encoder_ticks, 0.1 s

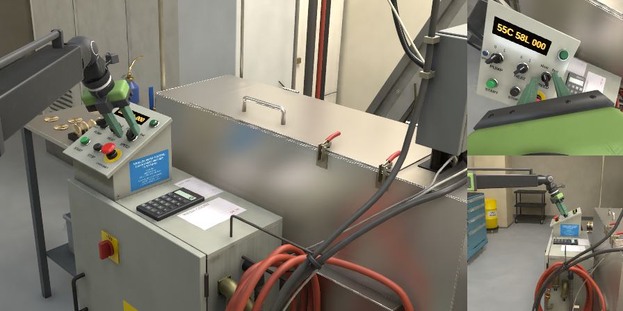R joints -84 374 -17 -67 7, 223 981 1131, 30 36 -88, 95 -21 24, 36. Torso joints 857. Camera 502 -502 1687, 0 92 -39, 100 1 1
1094,374,1859,1286,2123,36,857

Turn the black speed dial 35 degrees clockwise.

1094,374,1859,1286,2123,2,857
